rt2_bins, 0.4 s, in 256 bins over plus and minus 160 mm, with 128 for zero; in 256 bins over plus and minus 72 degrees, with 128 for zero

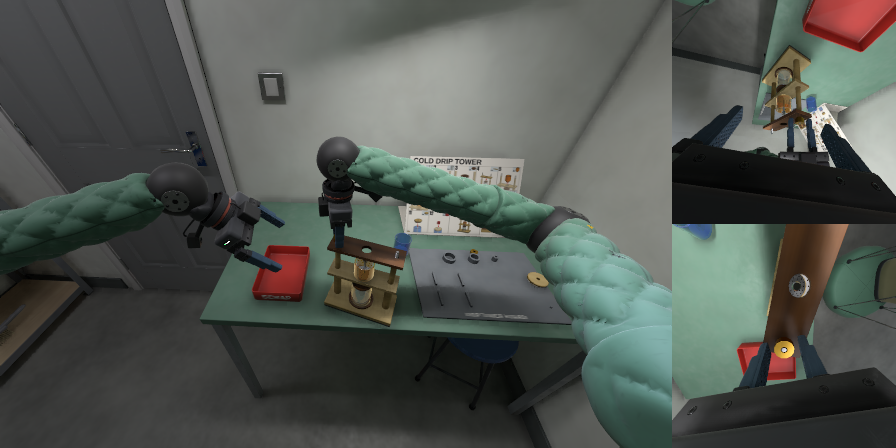R 623 -71 250, -1 0 -100, -100 0 1, 39. L 559 71 304, 9 -65 -75, 99 -3 15, 109. Base. Camera 148 -8 689, 76 -9 -64, -12 -99 0

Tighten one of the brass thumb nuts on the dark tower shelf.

0 128 127 128 128 127 150 165 128 128 128 128 128 128 2 128 128 128
